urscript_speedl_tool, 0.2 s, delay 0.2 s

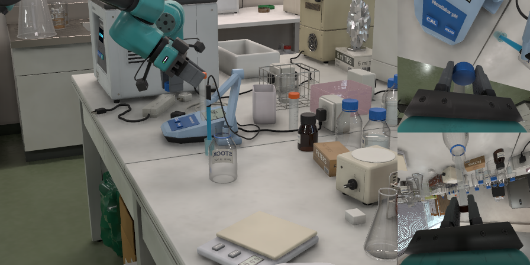R -14 330 1430, 79 61 -3, 4 0 100, 19. L -86 409 1684, 0 100 0, 46 0 -89, 40. Camera 1389, -1 31 95, 100 3 0

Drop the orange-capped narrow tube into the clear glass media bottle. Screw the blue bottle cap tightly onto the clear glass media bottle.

speedl(in_tool([0.015, -0.002, 0.091, 0.00, 0.00, 0.00]), a=5) # right
rq_move(255) # right
speedl(in_tool([0.000, 0.000, 0.000, 0.00, 0.00, 0.00]), a=5) # left
rq_move(172) # left
